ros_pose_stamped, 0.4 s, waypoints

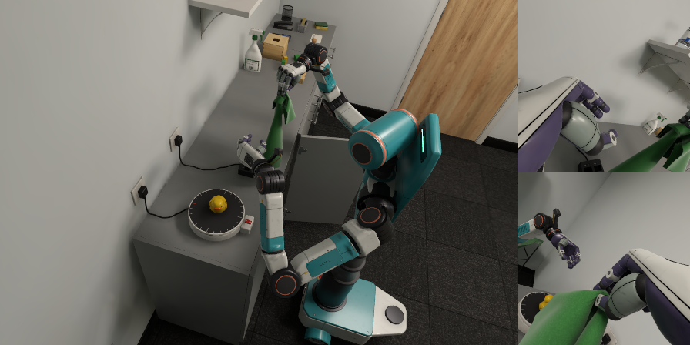R 474 -183 1307, 28 53 -80, 38 71 60, 0, tips 15 38 122, 23 49 119, 6 49 123, -8 29 64, -17 31 56. L 505 51 1254, 1 -96 -28, -99 2 -11, 30, tips 15 -25 122, 21 -70 123, 4 -70 123, -12 -70 120, -28 -73 108. Camera 303 941 2086, 13 -66 -74, -95 -28 9
right_pose: {position: {x: 0.4745, y: -0.1826, z: 1.3073}, orientation: {x: 0.230, y: 0.921, z: 0.307, w: 0.074}}
right_gripper: {position: 0.0000}
right_thumb: {thumb_x: 0.0145, thumb_y: 0.0377, thumb_z: 0.1220}
right_index: {index_x: 0.0234, index_y: 0.0489, index_z: 0.1193}
right_middle: {middle_x: 0.0062, middle_y: 0.0495, middle_z: 0.1234}
right_ring: {ring_x: -0.0080, ring_y: 0.0291, ring_z: 0.0640}
right_little: {little_x: -0.0170, little_y: 0.0312, little_z: 0.0561}
left_pose: {position: {x: 0.5046, y: 0.0515, z: 1.2543}, orientation: {x: 0.535, y: -0.593, z: 0.449, w: 0.400}}
left_gripper: {position: 0.0298}
left_thumb: {thumb_x: 0.0148, thumb_y: -0.0251, thumb_z: 0.1219}
left_index: {index_x: 0.0211, index_y: -0.0700, index_z: 0.1229}
left_middle: {middle_x: 0.0041, middle_y: -0.0698, middle_z: 0.1226}
left_ring: {ring_x: -0.0124, ring_y: -0.0702, ring_z: 0.1197}
left_little: {little_x: -0.0279, little_y: -0.0726, little_z: 0.1079}

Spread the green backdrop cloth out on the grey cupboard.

right_pose: {position: {x: 0.5062, y: -0.1877, z: 1.3420}, orientation: {x: 0.225, y: 0.915, z: 0.323, w: 0.083}}
right_thumb: {thumb_x: 0.0225, thumb_y: 0.0802, thumb_z: 0.0939}
right_index: {index_x: 0.0177, index_y: 0.0304, index_z: 0.1092}
right_middle: {middle_x: 0.0030, middle_y: 0.0265, middle_z: 0.1081}
right_ring: {ring_x: -0.0082, ring_y: 0.0294, ring_z: 0.0627}
right_little: {little_x: -0.0165, little_y: 0.0312, little_z: 0.0568}
left_pose: {position: {x: 0.5055, y: -0.0100, z: 1.2545}, orientation: {x: 0.510, y: -0.546, z: 0.476, w: 0.464}}
left_gripper: {position: 0.0300}
left_thumb: {thumb_x: 0.0146, thumb_y: -0.0248, thumb_z: 0.1219}
left_index: {index_x: 0.0211, index_y: -0.0704, index_z: 0.1228}
left_middle: {middle_x: 0.0041, middle_y: -0.0700, middle_z: 0.1230}
left_ring: {ring_x: -0.0124, ring_y: -0.0701, ring_z: 0.1198}
left_little: {little_x: -0.0278, little_y: -0.0726, little_z: 0.1080}
